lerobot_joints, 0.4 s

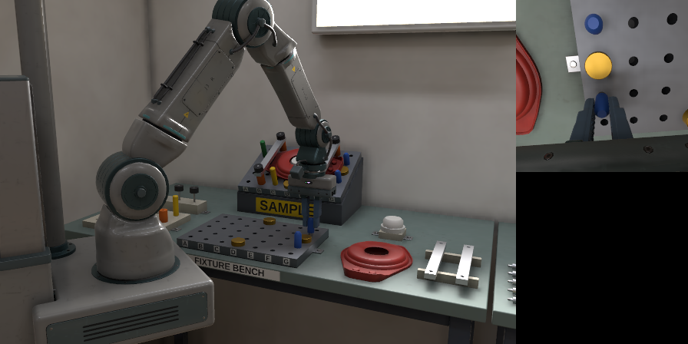R joints -1 33 16 110 -14 39 -13, 524 110 58, 0 0 -100, -62 79 0, 16. Torso joints 500. Base. Camera -140 -925 455, 44 87 -22, 90 -45 0
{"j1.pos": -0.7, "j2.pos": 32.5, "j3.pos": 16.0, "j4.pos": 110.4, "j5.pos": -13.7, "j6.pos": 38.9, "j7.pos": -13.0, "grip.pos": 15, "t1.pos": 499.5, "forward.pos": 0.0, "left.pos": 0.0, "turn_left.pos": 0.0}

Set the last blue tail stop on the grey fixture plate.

{"j1.pos": -1.0, "j2.pos": 33.5, "j3.pos": 15.6, "j4.pos": 110.6, "j5.pos": -14.1, "j6.pos": 37.7, "j7.pos": -12.6, "grip.pos": 0, "t1.pos": 499.6, "forward.pos": -0.1, "left.pos": 0.0, "turn_left.pos": 0.0}
